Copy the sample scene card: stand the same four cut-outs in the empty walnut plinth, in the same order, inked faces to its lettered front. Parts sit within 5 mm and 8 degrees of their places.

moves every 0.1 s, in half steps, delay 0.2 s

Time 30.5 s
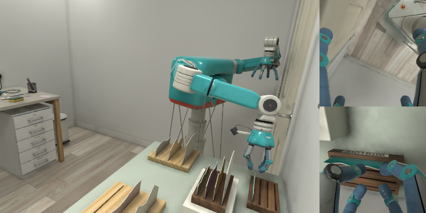C517 R590597395491597479595515528029t500478623i522500623m500521623r478500623e530530436 L674538561500600500429500430126t500573623i573500623m500427623r427500623e712515615

R412458550506500498500
R403476557506500498500
R400486560507500496500
R399488558507502496500
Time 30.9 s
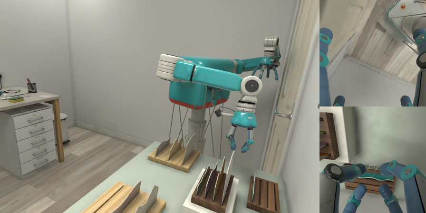C517 R573583405492598483595513528030t500478623i522500623m500521623r478500623e513521440 L674538561500600500429500430126t500573623i573500623m500427623r427500623e712515615

R401488555506502498500
R405486554506500498500
R405486554508500498500
R405486554508500498500
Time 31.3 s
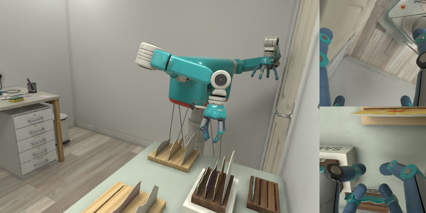C517 R555581415494599486595510528030t500478623i522500623m500521623r478500623e493512451 L674538561500600500429500430126t500573623i573500623m500427623r427500623e712515615

R405488556506500498500e443454588
R408488558506500498500
R407486556508500498500
R408496551506500498500
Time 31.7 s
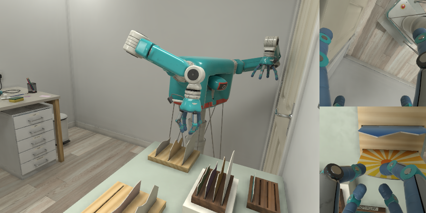C517 R532579429496599491596507529030t500478623i522500623m500521623r478500623e479501468 L674538562500600500429500430126t500573623i573500623m500427623r427500623e712515615

R415516547506500498500
R435532536506500498500e486488547
R464540520
R487532507
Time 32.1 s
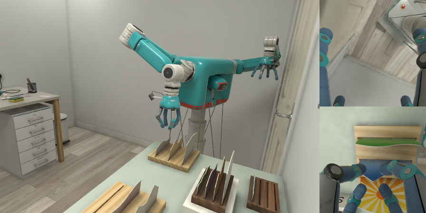C517 R515580439497600494596504529030t500478623i522500623m500521623r478500623e472493488 L674538562500600500429500430126t500573623i573500623m500427623r427500623e712515615

R497514503
R499500502
hold
hold
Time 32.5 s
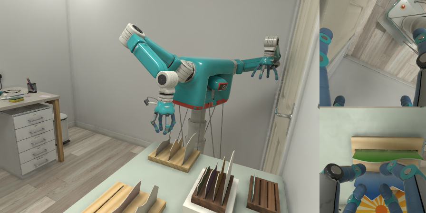C517 R511586441497600496596504529030t500478623i522500623m500521623r478500623e471493489 L674538561500600500429500430126t500573623i573500623m500427623r427500623e712515615

R500514500
R500534500
R498552501
R499560502
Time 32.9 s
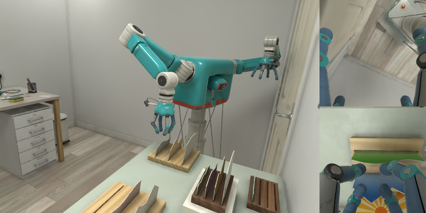C517 R511589442497600496596504529030t500478623i522500623m500521623r478500623e471493488 L674538562500600500429500430126t500573623i573500623m500427623r427500623e712515615

R497552503
R494536502t500504500i496500500m500496500r504500500
R494518500t500505500i495500500m500495500r505500500
R496506501t500505500i495500500m500495500r505500500
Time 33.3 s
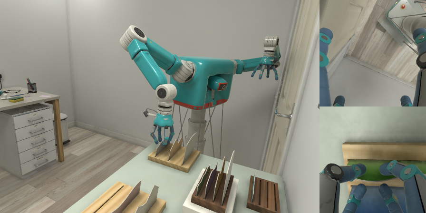C517 R510601442497600496596504529029t500479623i522500623m500521623r478500623e474496480 L674538561500600500429500430126t500573623i573500623m500427623r427500623e712515615

R497498503t500505500i495500500m500495500r506500500
R497496503t500505500i495500500m500495500r505500500
R495494503t500505500i494500500m500495500r506500500
Rt500505500i494500500m500494500r506500500
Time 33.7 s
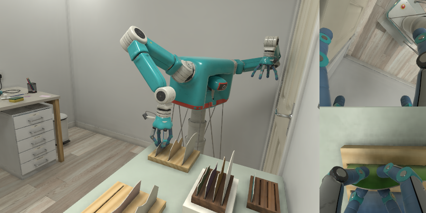C517 R509603442497600496596504529017t500485623i516500623m500516623r484500624e474497479 L674538562500600500429500430126t500573623i573500623m500427623r427500623e712515615

Rt500505500i494500500m500494500r506500500
R498496501t500505500i494500500m500494500r506500500
Rt500501500i494500499m500494499
R498494501t500503498i494500497m500494497r506500497
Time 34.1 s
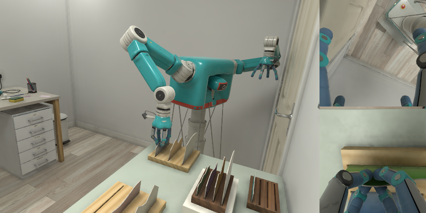C517 R509602442497600496596504529006t500491624i510500624m500510624r490500624e474496479 L674538562500600500429500430126t500573623i573500623m500427623r427500623e712515615

R498478501t500510494i485500491m500485491r515500490
R500462500t500516490i478500484m500478484r523500484
R500456500t500517489i476500482m500476482r524500482
R498458501i477500483m500477483r523500483e489492530
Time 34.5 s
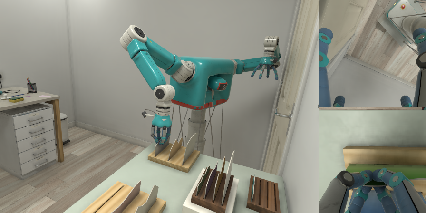C517 R509600442497600496596504529002t500492623i508500624m500508623r493500623e474496481 L674538561500600500429500430126t500573623i573500623m500427623r427500623e712515615

R498472501t500515490
hold
hold
hold
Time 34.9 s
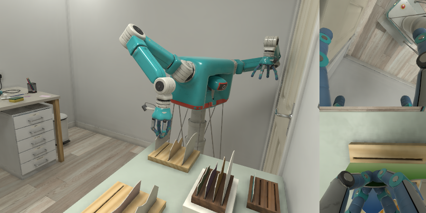C517 R508593442497600496596504529000t500493622i507500623m500507623r493500623e472494486 L674538562500600500429500430126t500573623i573500623m500427623r427500623e712515615

hold
hold
hold
R500498500
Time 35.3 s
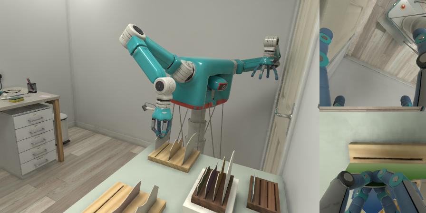C517 R508593442497600496596504529000t500493622i507500623m500507623r493500623e472494486 L674538562500600500429500430126t500573623i573500623m500427623r427500623e712515615

hold
R498498501
hold
R499494502
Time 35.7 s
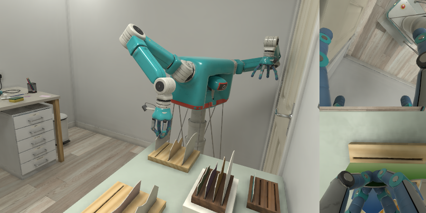C517 R509593442497600496596504529000t500493622i507500623m500507623r493500623e472494486 L674538562500600500429500430126t500573623i573500623m500427623r427500623e712515615

R501478502
R502458501
R503432497
R510414491
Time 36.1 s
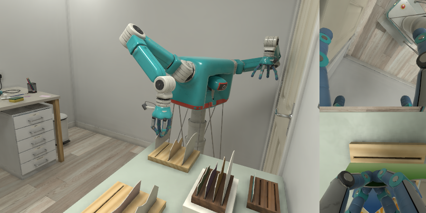C517 R509591442497600496596504529000t500493622i507500623m500507623r493500623e472493487 L674538561500600500429500430126t500573623i573500623m500427623r427500623e712515615

R530414480
R552426470e501514473
R571452456502500499500
R581476447
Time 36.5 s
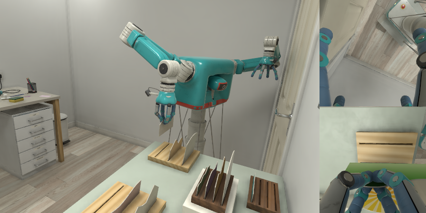C517 R513574439497600496596504529000t500493622i507500623m500507623r493500623e471491492 L674538562500600500429500430126t500573623i573500623m500427623r427500623e712515615

R587492444501500498500
R588496443501502498500
R588496443
R590498443502500499500
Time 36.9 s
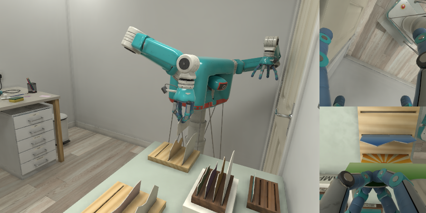C517 R531570428498600497596502529000t500493622i507500623m500507623r493500623e475497476 L674538562500600500429500430126t500573623i573500623m500427623r427500623e712515615

R588498443i477499483m500478484r522499484
R586498442
R586500442499500498500
R586506442501500498500e586538440
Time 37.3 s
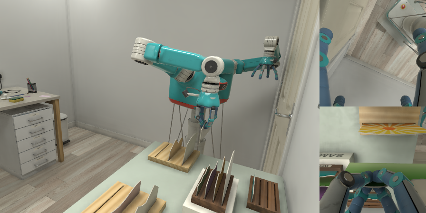C517 R547570417498600499596502528000t500493622i507500623m500507623r493500623e488508457 L674538561500600500429500430126t500573623i573500623m500427623r427500623e712515615

R579514440
R574522437i477499483r522499484
R567536435500500500500i477499483r522499484
R563546432501500498500i477499483r522499484
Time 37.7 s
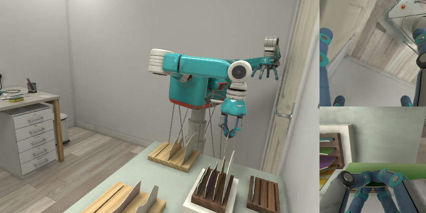C517 R566572404499600500596501528000t500493622i507500623m500507623r493500623e505517443 L674538561500600500429500430126t500573623i573500623m500427623r427500623e712515615

R555556434i477499483r522499484
R549562435i477499483r522499484
R542562439499500498500i477499483r522499484
R533556446i477499483r522499484
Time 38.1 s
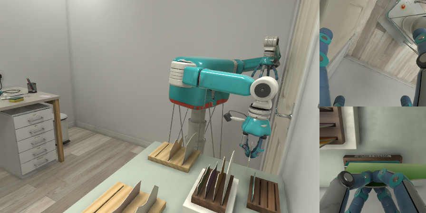C517 R581584388500600502596500528000t500493622i507500623m500507623r493500623e525526437 L674538561500600500429500430126t500573623i573500623m500427623r427500623e712515615

R519546464i477499483r522499484
R508536483i477499483r522499484
R498518494i477499483r522499484
R498504499i477499483r522499484
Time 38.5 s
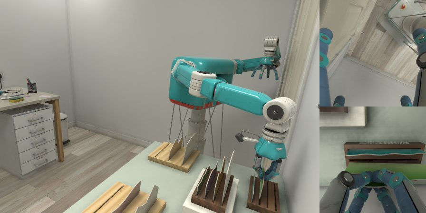C517 R587596379501600503596499528000t500493622i507500623m500507623r493500623e545534437 L674538561500600500429500430126t500573623i573500623m500427623r427500623e712515615

Ri477498483r522498484
Ri477498483r522498484
Ri477498483r522498484
Ri477498483r522498484
Ri477498483r522498484
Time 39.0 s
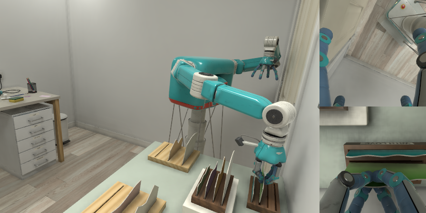C517 R587597378501600502596499528000t500493622i507500623m500507623r493500623e547536437 L674538561500600500429500430126t500573623i573500623m500427623r427500623e712515615

R499494502i477498483r522498484
Ri477498483r522498484
Ri477498483r522498484
Ri477498483r522498484
Ri477498483r522498485
R501498502i477498483r522498485
R503502503i477498483r522498485
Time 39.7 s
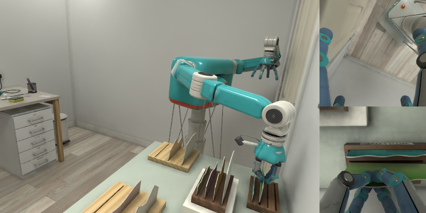C517 R587597378501600502596499528000t500493622i507500623m500507623r493500623e546536437 L674538561500600500429500430126t500573623i573500623m500427623r427500623e712515615

R503506503502500499500i477498483r522498484
R501508502i477498483r522498484
R498508499500500500500i477498483r522498485
R497506497498500501500i477498483r522498485
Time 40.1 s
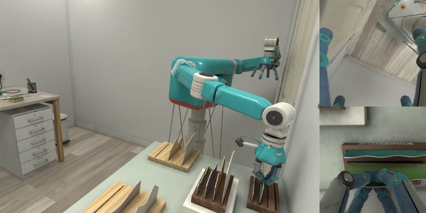C517 R588599379501600503596498528000t500493622i507500623m500507623r493500623e547536437 L674538561500600500429500430126t500573623i573500623m500427623r427500623e712515615

R498506499496500501500i477498483r522498485
R499506502493500504500i477498483r522498485
R500506506493500504500i477498483r522498485
R502504506495500503500i477498483r522498485
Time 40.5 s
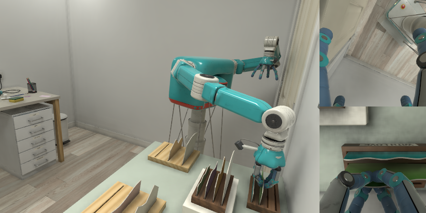C517 R588601378500600501596499528000t500493622i507500623m500507623r493500623e548538438 L674538561500600500429500430126t500573623i573500623m500427623r427500623e712515615

R501502504496500501500i477498483r522498485
Ri477498483r522498485
Ri477498483r522498485
Ri477498483r522498485
